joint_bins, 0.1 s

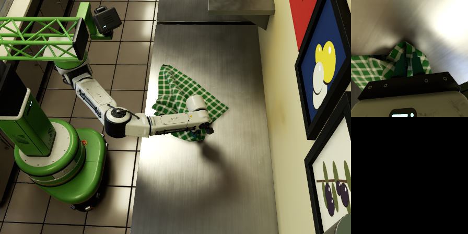R joints 56 100 -107 79 -77 75 55, 857 -152 933, 0 0 -100, -58 -81 0, 18. Torso joints 380. Camera 871 -967 2339, -7 54 -84, 100 6 -5

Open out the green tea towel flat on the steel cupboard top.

128 128 128 128 128 128 128 24 128
